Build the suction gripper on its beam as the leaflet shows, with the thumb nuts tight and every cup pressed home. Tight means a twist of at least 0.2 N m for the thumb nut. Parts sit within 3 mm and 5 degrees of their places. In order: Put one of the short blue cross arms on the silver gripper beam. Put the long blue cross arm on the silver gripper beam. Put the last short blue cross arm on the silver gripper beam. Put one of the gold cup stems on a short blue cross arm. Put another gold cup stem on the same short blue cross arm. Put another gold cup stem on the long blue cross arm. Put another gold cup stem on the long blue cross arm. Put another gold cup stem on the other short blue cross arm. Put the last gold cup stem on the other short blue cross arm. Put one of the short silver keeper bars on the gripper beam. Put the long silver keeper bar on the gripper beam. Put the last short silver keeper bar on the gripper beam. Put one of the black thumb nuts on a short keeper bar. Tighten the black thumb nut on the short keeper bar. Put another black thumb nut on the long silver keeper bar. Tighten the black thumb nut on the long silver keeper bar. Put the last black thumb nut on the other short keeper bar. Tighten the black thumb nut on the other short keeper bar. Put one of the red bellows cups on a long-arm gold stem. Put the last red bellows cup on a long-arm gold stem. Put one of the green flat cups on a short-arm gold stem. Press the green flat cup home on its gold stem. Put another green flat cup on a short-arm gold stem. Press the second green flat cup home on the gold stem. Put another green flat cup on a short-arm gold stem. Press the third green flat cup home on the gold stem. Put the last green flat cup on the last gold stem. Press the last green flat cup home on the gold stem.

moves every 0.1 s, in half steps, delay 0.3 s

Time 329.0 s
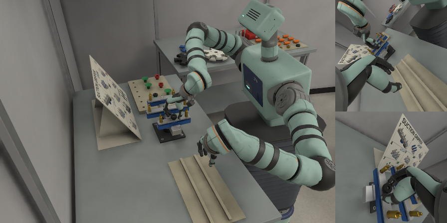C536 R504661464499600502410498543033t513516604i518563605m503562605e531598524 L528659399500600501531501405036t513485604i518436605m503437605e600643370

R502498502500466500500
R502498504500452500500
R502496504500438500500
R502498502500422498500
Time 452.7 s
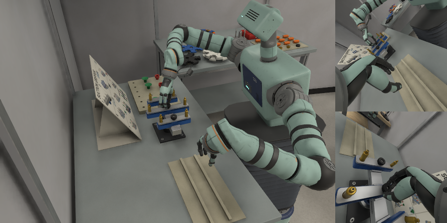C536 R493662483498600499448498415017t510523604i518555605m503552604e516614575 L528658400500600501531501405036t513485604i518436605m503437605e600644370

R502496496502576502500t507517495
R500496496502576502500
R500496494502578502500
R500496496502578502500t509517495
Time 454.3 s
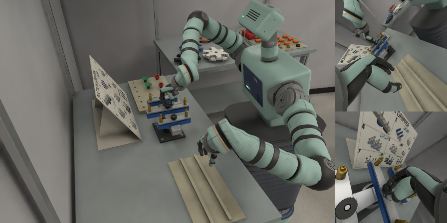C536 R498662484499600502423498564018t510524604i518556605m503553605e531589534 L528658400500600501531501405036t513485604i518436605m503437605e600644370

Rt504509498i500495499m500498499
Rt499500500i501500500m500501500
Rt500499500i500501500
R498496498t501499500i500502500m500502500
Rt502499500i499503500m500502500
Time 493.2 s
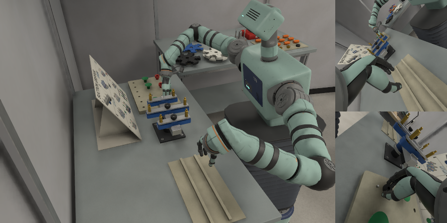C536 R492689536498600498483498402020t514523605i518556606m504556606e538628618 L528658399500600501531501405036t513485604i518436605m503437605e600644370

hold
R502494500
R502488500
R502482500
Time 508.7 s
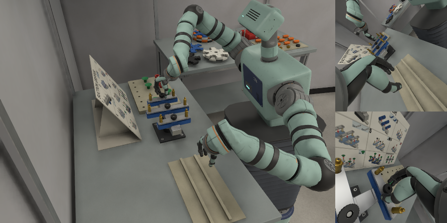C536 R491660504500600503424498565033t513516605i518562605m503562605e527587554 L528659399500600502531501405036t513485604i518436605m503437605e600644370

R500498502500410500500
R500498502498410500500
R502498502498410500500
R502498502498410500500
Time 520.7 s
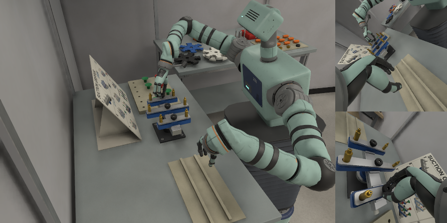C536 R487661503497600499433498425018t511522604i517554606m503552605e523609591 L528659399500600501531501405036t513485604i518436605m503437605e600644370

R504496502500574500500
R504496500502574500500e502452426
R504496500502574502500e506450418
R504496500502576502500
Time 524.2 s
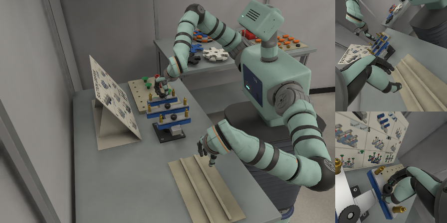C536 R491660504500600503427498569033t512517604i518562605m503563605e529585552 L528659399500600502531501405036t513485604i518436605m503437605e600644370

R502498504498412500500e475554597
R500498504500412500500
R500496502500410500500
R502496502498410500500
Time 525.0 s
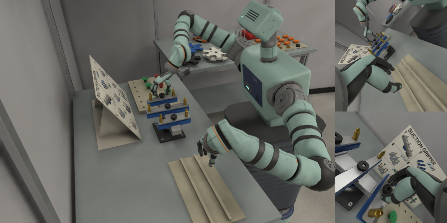C536 R489660504497600501409498459033t512517604i518562605m503563605e523602584 L528658399500600502531501405036t513485604i518436605m503437605e600644370

R502498502498410498500
R502498500500410498500
R502498500500410498500
R502498500498412498500
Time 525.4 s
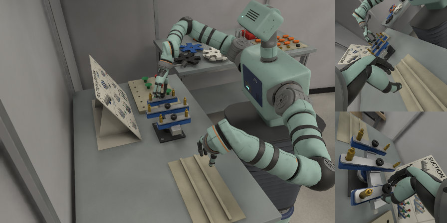C536 R488660503497600500455498411033t512517604i518562605m503563605e523613593 L528658399500600501532501405036t513485604i518436605m503437605e600644370

R502498500498422498500
R502498502500436498500
R502498502502452498500e487506456
R504498500502466500500
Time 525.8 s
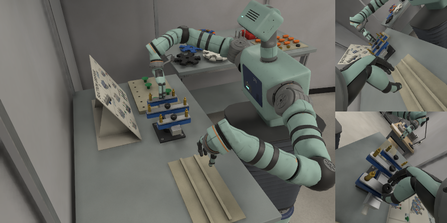C536 R488660501498600498522498402033t512517604i518562605m503563605e518623588 L528659399500600501532501405036t513485604i518436605m503437605e600644370

R504498500500482500500
hold
hold
hold
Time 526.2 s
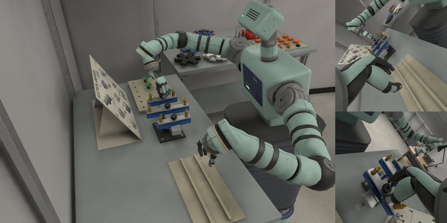C536 R488660500499600497557498418033t512517604i518562605m503563605e515625580 L528658399500600501531501405036t513485604i518436605m503437605e600643370

Rt500502500i500497500m500497500
Rt500504500i500495500m500495500
Rt500504500i500495500m500494500
Rt500504500i500495500m500494500
Rt500504500i500495500m500494500
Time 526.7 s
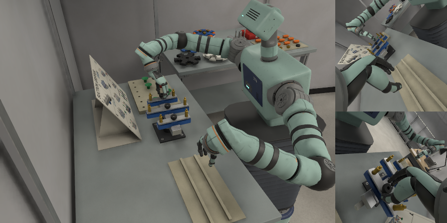C536 R488661500500600497559498419032t512517604i518562605m503562605e514626579 L528659399500600501531501405036t513485604i518436605m503437605e600644370

Rt500499500i500495500m500494500
Ri500499500m500494500
Rt500503499i500497499m500499499
R502498504500502500500t501510498i500494498m501499498
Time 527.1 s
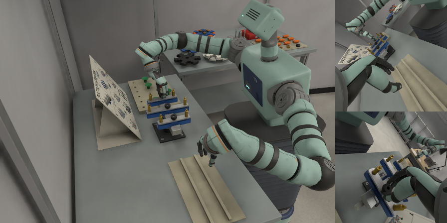C536 R488661500500600497559498419021t513521605i518556606m503554606e515625579 L528659399500600501531501405036t513485604i518436605m503437605e600644370

R502498504500510500500t501513497i500493498m501499498
R502496504500522500500t501511498m500497499
R502496504500534500500
R502498504500546500500i499493498
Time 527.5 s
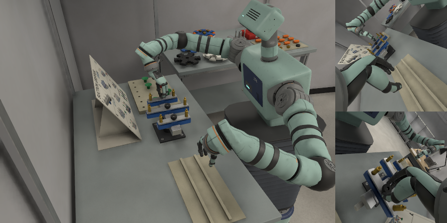C536 R488661500500600497558498419020t512521604i518555605m503553605e515626579 L528659399500600502532501405036t513485604i518436605m503437605e600644370

R502498504500558500500t502511497i499492497m500496498
R502498502498568500500t503512497i499491497m501495498
R502498502498572500500t503513496e521464533
R502496504500574500500
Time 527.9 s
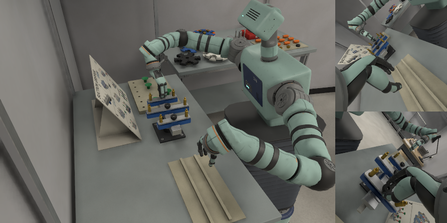C536 R488661500499600498536499407019t512522604i518554605m503553605e516624585 L528658399500600502531501405036t513485604i518436605m503437605e600644370

R502496504500574500500
R502496502500574502500t503513497
R502496502500574502500
R504496502498574500500
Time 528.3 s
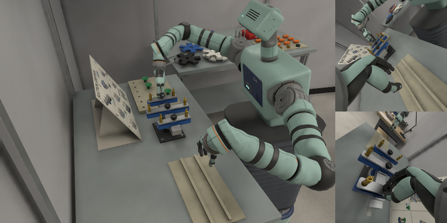C536 R487661502498600499476499403018t512522604i518554605m504553605e522614593 L528659399500600502531501405036t513485604i518436605m503437605e600644370

R504496502498574500500
R504496502500574500500
R504496502502574502500
R504496502502574502500
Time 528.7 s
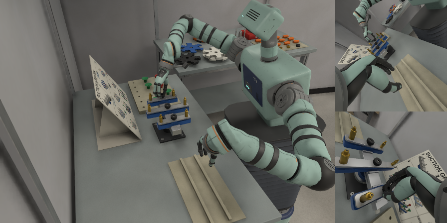C536 R488661503498600499428498430018t512523604i518554605m504553605e524605590 L528659399500600501531501405036t513485604i518436605m503437605e600644370

R502496502500574500500
R502496500500574500500
R502496500502574502500
R502496502502574500500
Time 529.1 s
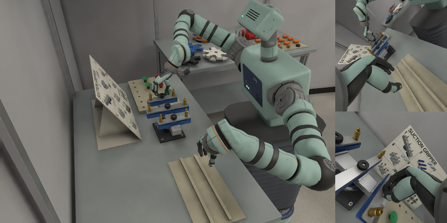C536 R489661504498600501404498472018t512523604i518555605m504553605e524599581 L528659399500600501531501405036t513485604i518436605m503437605e600644370

R502496502502576500500
R502496500502574500500
R502496500502564500500
R502496500502552500500
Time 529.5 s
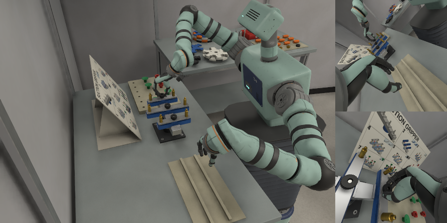C536 R490661505499600501406499535018t512523604i518554605m504553605e526588561 L528659399500600501531501405036t513485604i518436605m503437605e600644370

R502496502502540500500
R502496502500528502500t504512497
R502496502500514502500
hold
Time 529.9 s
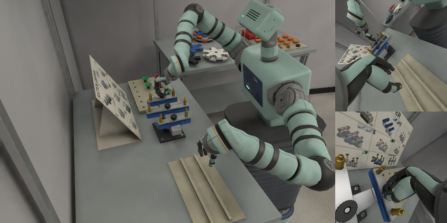C536 R491661504500600502428498569018t512523604i518555605m504553605e529585550 L528659399500600501531501405036t513485604i518436605m503437605e600644370

hold
Rt502507499i499495499m500497499
Rt499500500i500500501m500501500
Rt500499500i500501500
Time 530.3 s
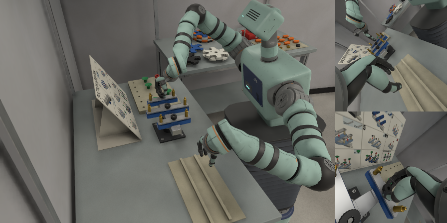C536 R492661504499600502438498578018t513523604i518554605m504553605e530585546 L528659399500600501531501405036t513485604i518436605m503437605e600644370

Rt500499500i500501500m500502500
Rt500498500i500502499m500502500
Rt500497500i500503500m500503500
Rt500495500i500506500m500507500
Rt500497500i500504500
hold
Rm500501500
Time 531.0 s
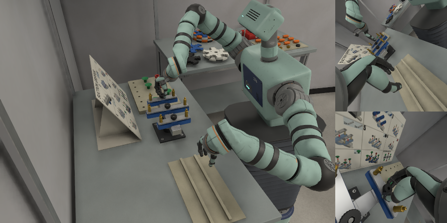C536 R492661504499600503438498578028t512518604i518559606m503558606e530585546 L528659399500600502531501405036t513485604i518436605m503437605e600644370

hold
R502498502
R502498502500494500500
R502498502500482500500
R502496504500466500500
R502496504500452500500
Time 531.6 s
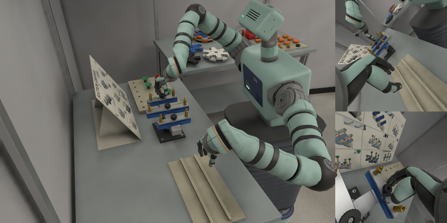C536 R492661504499600503438498578032t512517604i518562605m503562606e530585546 L528659399500600501531501405036t513485604i518436605m503437605e600644370

R502498502500436500500
R502498502500422500500
R502498504500414498500
R502498504498410498500
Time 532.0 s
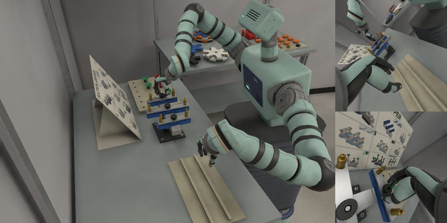C536 R491661504499600503421497561032t512517604i518562605m503562606e529585553 L528659399500600502531501405036t513485604i518436605m503437605e600644370

R502498504498410500500
R502498504498410500500
R502498502498410500500
R500498502498410500500
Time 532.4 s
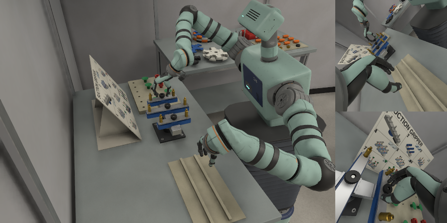C536 R489661504498600502400498492032t512517604i518562605m503562606e524596577 L528659399500600502531501405036t513485604i518436605m503437605e600644370

R500498504500410500500
R498498504500410498500
R498498502498410498500
R500498502498410498500
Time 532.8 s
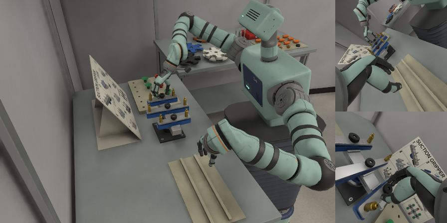C536 R488661503497600501422498437032t512517604i518562605m503562606e523605589 L528658399500600502531501405036t513485604i518436605m503437605e600644370

R502498502498410498500
R502498500498410498500
R504498500500418498500
R504498500500428498500
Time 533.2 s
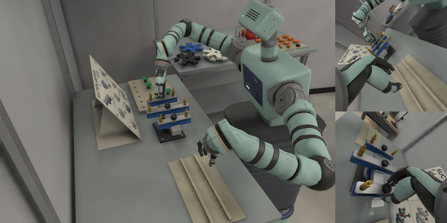C536 R487661502497600499488499401032t512517604i518562605m503562606e520619591 L528658399500600501532501405036t513485604i518436605m503437605e600644370

R504498498500444498500
R504498500500460498500
R502496502500474498500
R502498502500488500500
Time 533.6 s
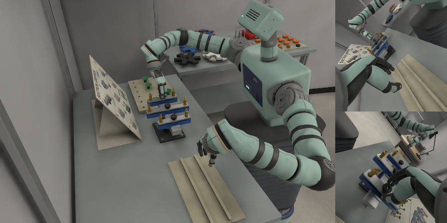C536 R488661501498600497541498409032t512517604i518562605m503562606e516624585 L528659399500600501531501405036t513485604i518436605m503437605e600644370

hold
hold
hold
Rt500505500i499495500m500494500
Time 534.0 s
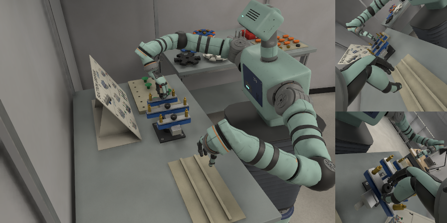C536 R488661500500600497559498419032t512517604i518562605m503562606e514626579 L528659399500600501531501405036t513485604i518436605m503437605e600644370

R502496502
Rt500505500i500495500m500494500
Rt500505500i500495500m500494500
Rt500499500i500497500m500494500
Rt500499500i500500499m500494500
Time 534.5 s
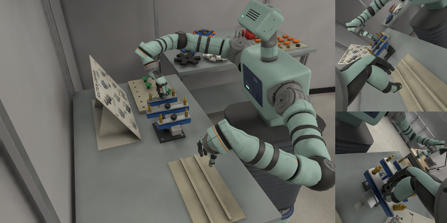C536 R488661500500600497559498419023t512521605i518557605m503557606e514626579 L528659399500600501531501405036t513485604i518436605m503437605e600644370

Rt501503499i500497499m500499499
Rt501510498i500494499m500498499
R502498504500506500500t501513497i500492498m500498498
R502498504500516500500t501511497m500497498
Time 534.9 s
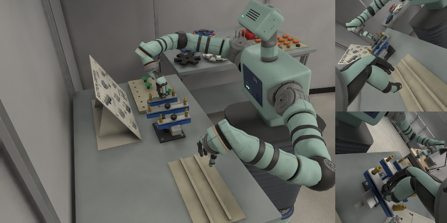C536 R488661500500600497559498419022t512520605i518556605m503552606e514626579 L528659399500600501531501405036t513485604i518436605m503437605e600644370

R502498502500528500500e506490518
R502498502500540500500
R502498502500552500500
R502498502500564500500t502512497i499493498m500496499
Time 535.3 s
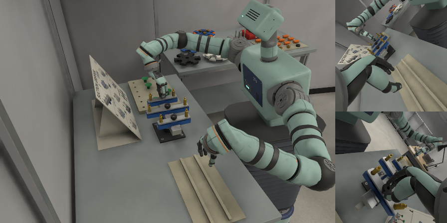C536 R488661500499600497552498415019t512522604i518555605m503553605e515626581 L528659399500600501531501405036t513485604i518436605m503437605e600644370

R502498502500572500500t503513497i499492498
R504498502498572500500t503514497i499491498
R504498502498572500500
R504498502500574500500
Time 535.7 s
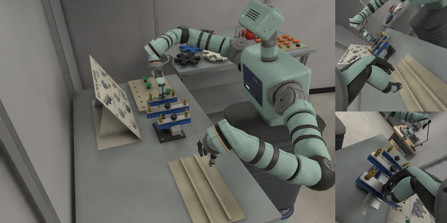C536 R487661501499600499511499401019t511522604i518555605m503552605e518622588 L528659399500600501531501405036t513485604i518436605m503437605e600644370

R504498502500574500500t504515496m501496498
R504496502500574502500
R504496502500574502500
R504498502500574500500
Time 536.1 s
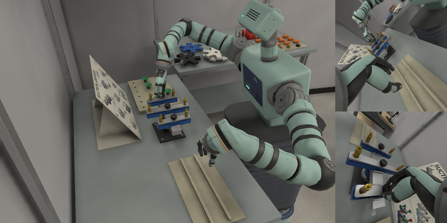C536 R487661502498600499456498410018t511522604i518554605m503552605e522613593 L528659399500600501531501405036t513485604i518436605m503437605e600644370

R504498500500574500500e499456450
R504496500502574500500t505514496m500495498
R504496500502574502500
R504496500502574502500
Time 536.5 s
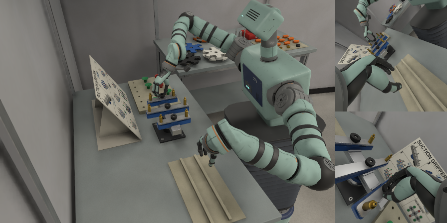C536 R488661504498600500412498453018t510523604i518555605m504553605e524601586 L528658400500600501531501405036t513485604i518436605m503437605e600644370

R504496500502574500500
R504496500502574500500
R502496500502574500500
R502496500502574500500
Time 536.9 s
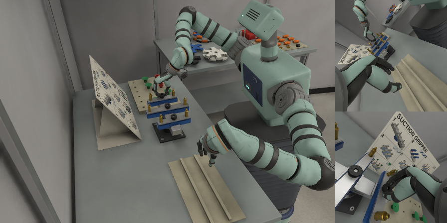C536 R489661505498600501400498501018t511523604i518555606m503553605e524594575 L528659399500600501531501405036t513485604i518436605m503437605e600644370

R502496500502568500500
R502496498502558500500t505513497i499490497
R500496498502546500500
R500496500502532500500
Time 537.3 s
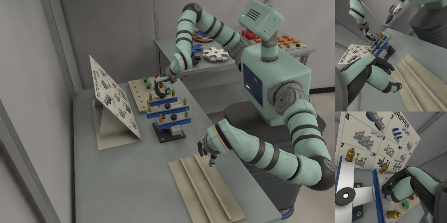C536 R491661505499600502419498558018t511523604i518555606m503553605e529586554 L528659399500600501531501405036t513485604i518436605m503437605e600644370

R502496500500520500500
hold
R500496500500502500500
hold
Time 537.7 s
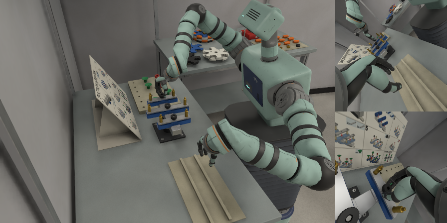C536 R492661504500600502436498577018t512523604i518555605m503553605e530584547 L528658399500600501531501405036t513485604i518436605m503437605e600644370

hold
Rt503507498i500495498m500498499
Rt500499500i500499500m500499500
Ri500501500m500501500
Rt500499500i500502500m500502500
Rt501498500i500502500m500502500
Rt501497500i500503500m500503500
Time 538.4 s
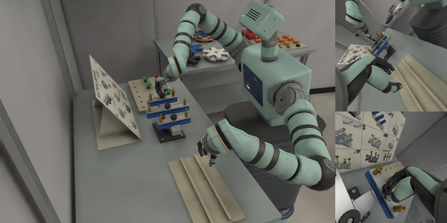C536 R492661504499600502438498578021t511521605i518556606m503554605e531584546 L528659399500600501532501405036t513485604i518436605m503437605e600644370

Rt501495500i500505500m500508500
Rt501497500m501507500
Rm501504500
hold
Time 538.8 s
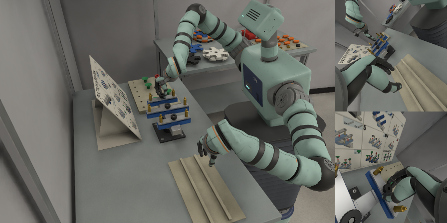C536 R491661504500600502438498578028t512518605i518560606m503558605e531584546 L528659399500600502532501405036t513485604i518436605m503437605e600644370

R502498502
hold
R502498502500494500500
R502496502500482500500
R502496504500466500500
R502498504500450500500
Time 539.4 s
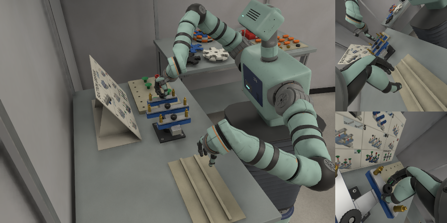C536 R492661504500600502438498578033t513517604i518562606m504562605e531584546 L528659399500600501531501405036t513485604i518436605m503437605e600644370

R502498504500436500500
R502498504500422500500
R502498502500414500500
R502498502498412500500
